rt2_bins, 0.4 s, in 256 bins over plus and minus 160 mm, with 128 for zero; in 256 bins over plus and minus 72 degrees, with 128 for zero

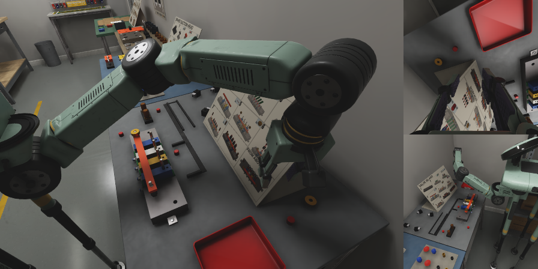R 721 -264 166, 6 20 -98, -92 39 2, 46. Base. Camera 481 -460 517, 27 72 -64, 91 -40 -6

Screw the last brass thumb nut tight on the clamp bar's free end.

0 186 98 125 131 124 142 157 128 128 128
